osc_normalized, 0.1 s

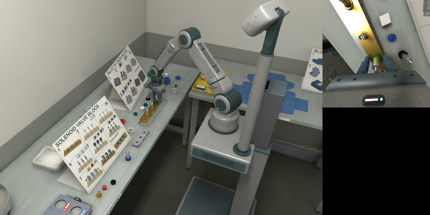R 544 -167 54, 0 0 -100, 95 -32 0, 40. Base. Camera -125 1231 1148, 33 -73 -60, -91 -42 1

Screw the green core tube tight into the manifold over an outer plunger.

[0.002, 0.000, 0.003, -0.001, 0.001, 0.358, 0.28, 0.000, 0.000, 0.000]
